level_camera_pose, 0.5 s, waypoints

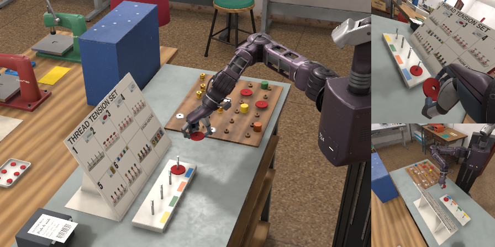R 23 1032 1418, 4 98 -21, -99 1 -15, 27, tips 14 13 91, 13 67 92, 6 38 53, -8 35 47, -18 34 43. Base. Camera 1127, -1 57 82, 100 2 0
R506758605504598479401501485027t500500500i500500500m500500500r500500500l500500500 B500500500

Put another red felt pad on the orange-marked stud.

R483761568502598479400500490012t500510497i502486497
